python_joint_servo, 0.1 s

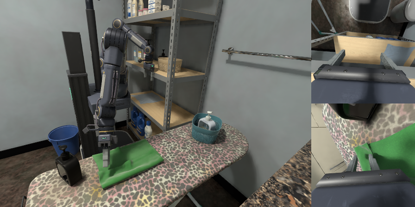R joints 116 35 -1 113 -26 -23 -63, -152 -628 700, -22 -53 -82, 30 76 -57, 34. L joints -44 37 -3 99 -16 58 51, 374 -48 892, 0 0 -100, 0 100 0, 110. Torso joints 429. Camera -237 -1126 1197, 50 77 -41, 85 -53 4
right.servo_j([2.025, 0.609, -0.025, 1.968, -0.451, -0.409, -1.105])
right.gripper.move(0.034)
left.servo_j([-0.761, 0.654, -0.046, 1.731, -0.275, 1.012, 0.897])
left.gripper.move(0.110)
torso.move(0.429)

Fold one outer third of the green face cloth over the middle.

right.servo_j([2.012, 0.525, -0.041, 2.052, -0.464, -0.413, -1.088])
left.servo_j([-0.761, 0.652, -0.046, 1.730, -0.275, 1.014, 0.897])
